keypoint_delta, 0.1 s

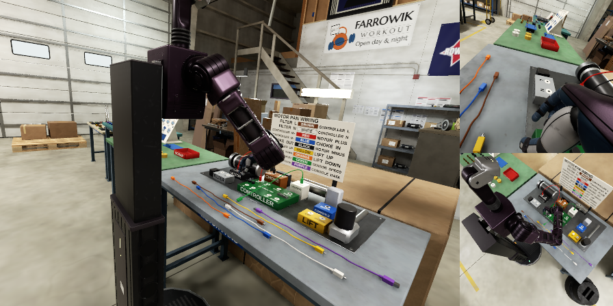R 84 343 1017, -37 92 -15, -37 0 93, 14, tips 13 20 104, 13 59 105, 6 36 62, -8 34 56, -18 33 50. Base. Camera 463, 2 24 97, 100 -8 0

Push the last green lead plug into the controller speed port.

R501500498502500496498500504t501500500i500500500m500500500r500500500l500500500 B501459500
